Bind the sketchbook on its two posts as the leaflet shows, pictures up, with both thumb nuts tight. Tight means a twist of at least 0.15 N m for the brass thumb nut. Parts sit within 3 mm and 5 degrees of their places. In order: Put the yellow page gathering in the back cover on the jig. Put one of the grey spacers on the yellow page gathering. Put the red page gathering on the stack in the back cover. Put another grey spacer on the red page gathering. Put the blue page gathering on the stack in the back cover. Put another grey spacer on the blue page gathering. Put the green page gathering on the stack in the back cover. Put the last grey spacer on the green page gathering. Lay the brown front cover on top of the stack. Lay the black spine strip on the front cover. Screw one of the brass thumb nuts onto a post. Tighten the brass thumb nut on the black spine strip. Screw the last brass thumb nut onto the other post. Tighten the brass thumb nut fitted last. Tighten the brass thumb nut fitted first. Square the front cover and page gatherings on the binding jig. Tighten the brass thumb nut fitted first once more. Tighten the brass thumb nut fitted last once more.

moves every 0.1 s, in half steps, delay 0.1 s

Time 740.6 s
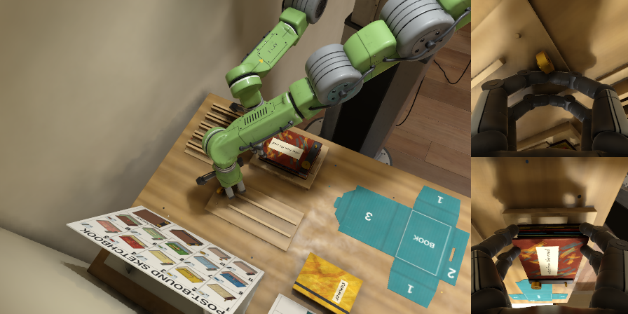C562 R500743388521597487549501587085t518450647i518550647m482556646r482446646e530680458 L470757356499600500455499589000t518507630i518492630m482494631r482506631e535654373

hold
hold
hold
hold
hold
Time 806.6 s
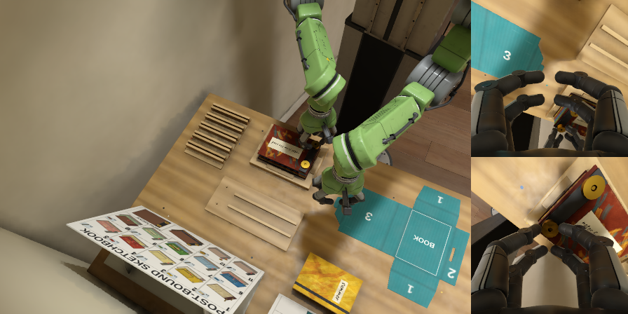C562 R533738384501600501403501476022t518482647i518520647m482508647r482490646e529675460 L541728333500600499400500506012t518514631i518486631m482486631r482514631e596680385

R510498502501556502500r500505500
R509498501498554501500i500498499m500498499r500501499
R509500501498554501500t500505499i500493498m500494497r500506497
R508500499500554500500t500508497i500488496m500489494r500510495
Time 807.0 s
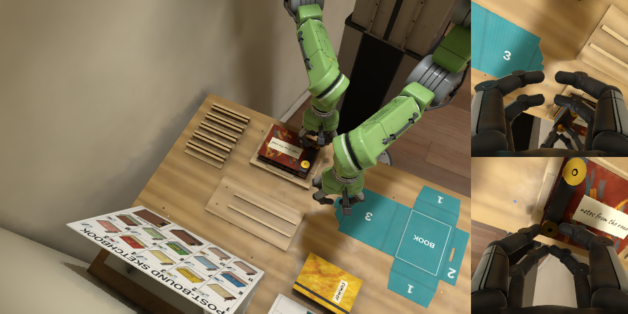C562 R535738384500600500401500515022t518482647i518520647m482506647r482492647e528676460 L541728333500600499400500506012t518514631i518486631m482486631r482514631e596680385

R508500499500554500500t500508497i500488496m500489494r500511495
R508500499500554500500t500508497i500488496m500489495r500511495
R507500497500556500500
R506500498500556500500
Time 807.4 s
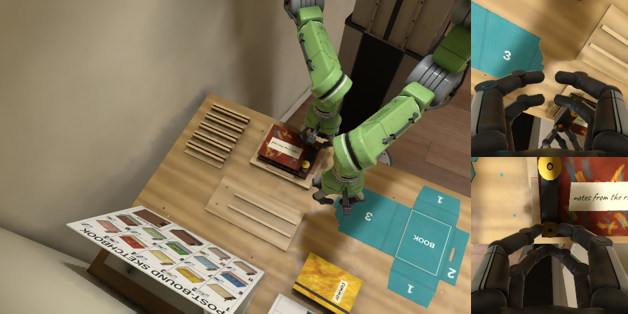C562 R537738383500600500414500551019t518484646i518518646m482504646r482493646e528678459 L541728333500600499400500506012t518514631i518486631m482486631r482514631e596680385

R506500500498554501500
R506500498498554501500
R506500498500554500500
R505500496500556500500
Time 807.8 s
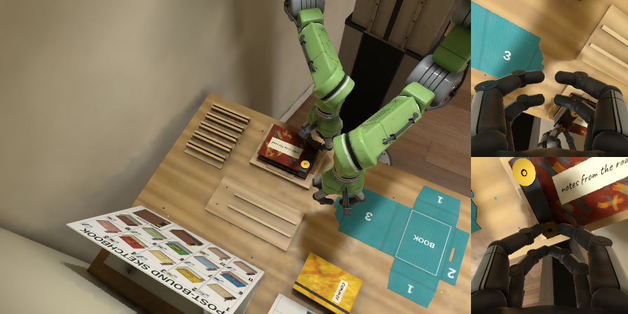C562 R538738382500600499440501580018t518484646i518518646m482504646r482493646e529679458 L541728333500600499400500506012t518514631i518486631m482486631r482514631e596680385

R504500494500556500500
R502500495500556500500
R501500493500554500500
R501498493500554500500
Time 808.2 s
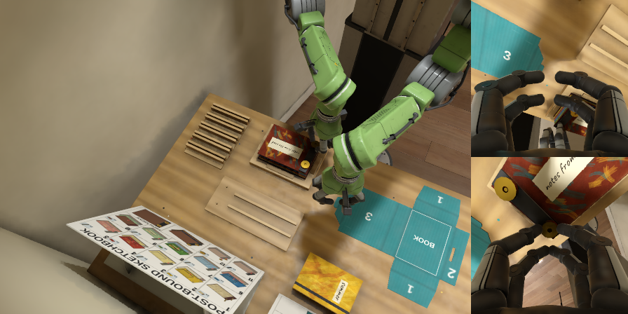C562 R539739381500600500475500597018t518484646i518518646m482504646r482493646e529680456 L541728333500600499400500506012t518514631i518486631m482486631r482514631e596680385

R500498494500554500500
R500500494500554500500
R500500496498554501500
R500500496498556501500
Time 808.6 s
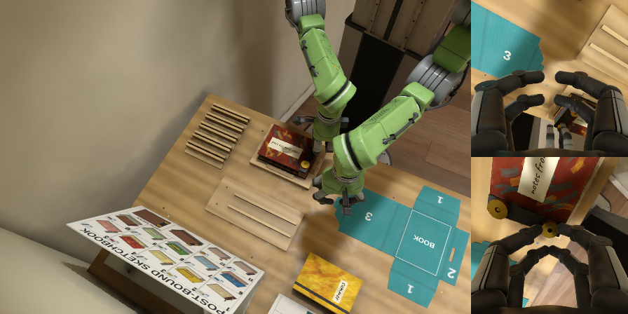C562 R539739379500600500514500599018t518484646i518518646m482504646r482493646e529681454 L541728333500600499400500506012t518514631i518486631m482486631r482514631e596680385

R500500496500556500500
R498498496500554500500
R498498496500554500500
R498498496500554500500
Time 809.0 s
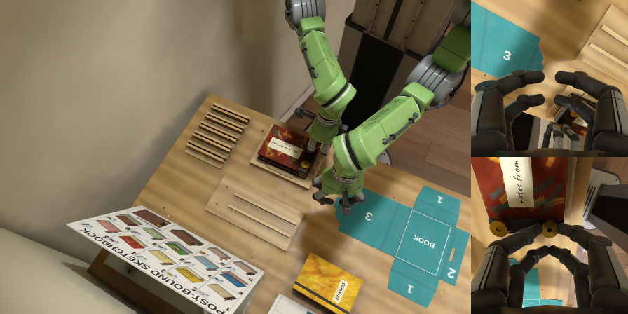C562 R539738377499600499550501587018t518483646i518518646m482504646r482493646e529682453 L541728333500600499400500506012t518514631i518486631m482486631r482514631e596680385

R496500495500556500500
R494500496500556500500
R494500496500554500500
R494500496500554500500
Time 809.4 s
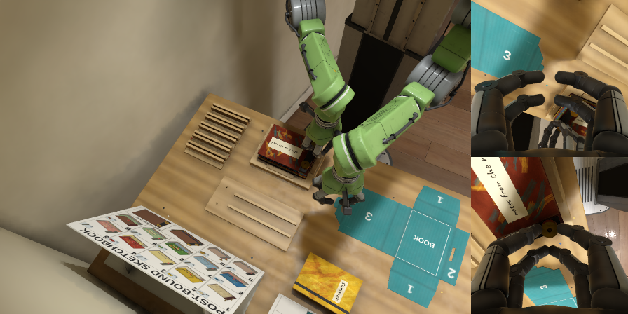C562 R538739375499600500579501561018t518483646i518518646m482504646r482493646e529683452 L541727333500600499400500506012t518514631i518486631m482486631r482514631e596680385

R495498498498554501500
R493498499498556501500
R494500500500556500500i499490497m500489495
R494498500500554500500
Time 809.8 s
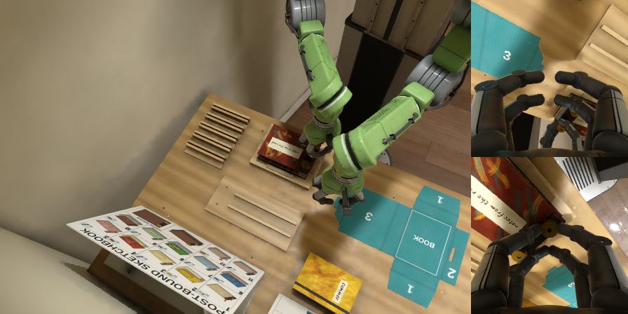C562 R536739374499600500597501526018t518483646i518518646m482504646r482493646e529683451 L541728333500600499400500506012t518514631i518486631m482486631r482514631e596680385

R494498500500554500500
R492498501500554500500
R492498501500554500500
R493500503500554500500
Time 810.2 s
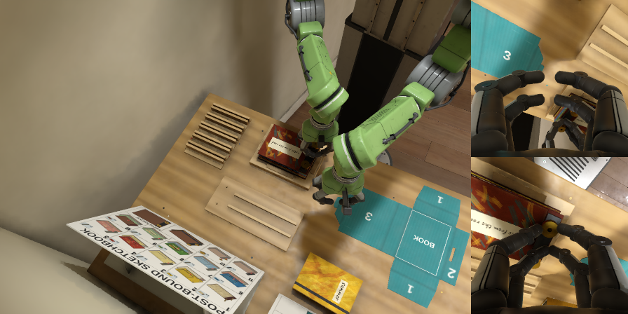C562 R534738374499600500599501488019t518484646i518518646m482504646r482493646e529684451 L541728333500600499400500506012t518514631i518486631m482486631r482514631e596680385

R493498505498556501500
R494498507498556501500
R494500507501554502500
R494500507500554500500
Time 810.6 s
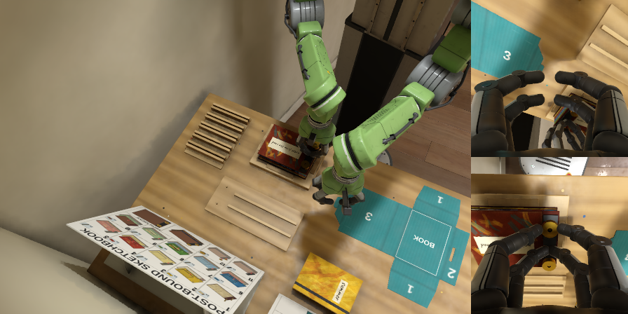C562 R532738375499600500587501451019t518484646i518518646m482504646r482493646e529685452 L541728333500600499400500506012t518514631i518486631m482486631r482514631e596680385

R494500507500554500500
R495498509500554500500
R497498508500554500500
R498500510500556500500
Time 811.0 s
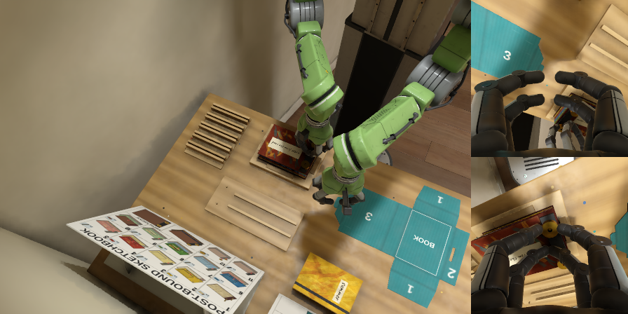C562 R531738376499600501562501422019t518484646i518518646m482504646r482493646e529685453 L541728333500600499400500506012t518514631i518486631m482486631r482514631e596680385

R498500510500556500500
R498500510500554500500
R499500509500554500500
R500500511500554500500
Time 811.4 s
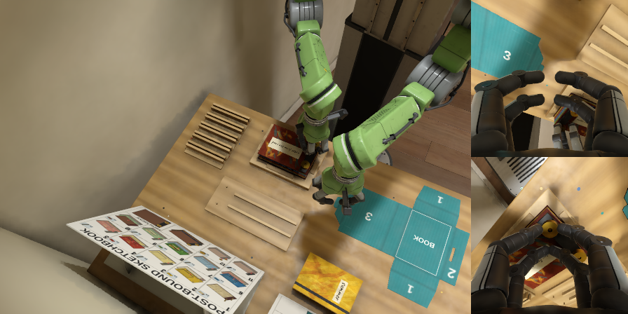C562 R530739377500600501527501404019t518484646i518518646m482504646r482493646e529686454 L541728333500600499400500506012t518514631i518486631m482486631r482514631e596680385

R500500511500554500500
R500498511501556502500
R502498510501556502500i499489496
R502500510500552500500
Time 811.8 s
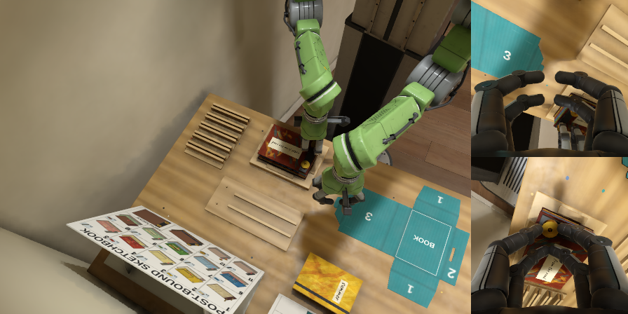C562 R530738379499600501488501401019t518484646i518518646m482504646r482493646e529687456 L541728333500600499400500506012t518514631i518486631m482486631r482514631e596680385

R501500508500542500500
R503498507500532500500i499489496
R502498506500518500500i499489496
Ri499489496
